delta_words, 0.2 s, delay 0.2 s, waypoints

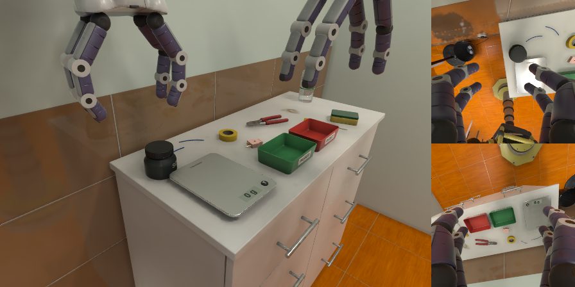R 260 117 592, 0 100 0, -84 0 -54, 202, tips 29 -117 235, 29 116 235, -29 116 235, -29 -116 235. L -164 173 528, 0 100 -1, 79 1 61, 128, tips 29 79 235, 29 -75 235, -29 -75 235, -29 75 235. Camera 1217, 1 46 89, 100 -2 0

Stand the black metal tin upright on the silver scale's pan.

R right 0 tipaway 0 L right 15 down 24 away 38 tipaway 1 close 13t500492500i500509500m500509500r500491500
